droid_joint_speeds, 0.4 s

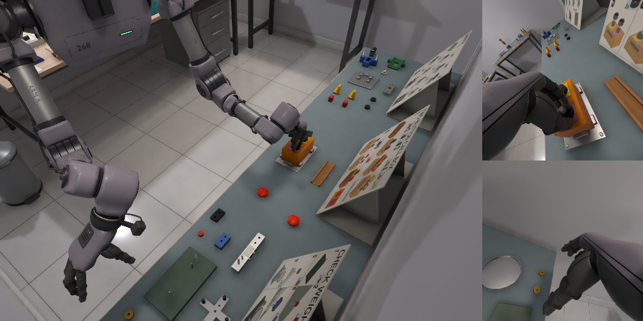R joints 28 1 98 140 111 -110, 562 -289 1039, 11 -1 -99, 5 -100 2, 96, tips 15 -12 123, 26 105 124, 5 106 125, -16 106 122, -40 102 103. L joints 12 10 78 -24 -102 107, 427 449 886, 2 -2 -100, 39 -92 3, 28, tips 14 -25 125, 22 -69 126, 5 -68 125, -11 -40 66, -27 -38 59. Torso joints 576. Base. Camera 988 -228 1720, -55 41 -73, 62 79 -2

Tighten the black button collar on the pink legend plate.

[0.00, 0.00, 0.00, 0.00, 0.00, 0.00, 0.00, 0.000, 0.000, 0.000, 0.000, 0.000, 0.000, 0.000, 0.000, 0.000, 0.000, 0.000, 0.000, 0.000, 0.000, 0.000, 0.06, 0.00, -0.08, 0.04, -0.08, 0.17, 0.90, 0.007, -0.056, -0.020, -0.003, 0.024, -0.008, 0.000, 0.022, -0.010, 0.000, 0.000, -0.005, 0.000, 0.000, -0.008, 0.000, 0.000, 0.000, 0.000]
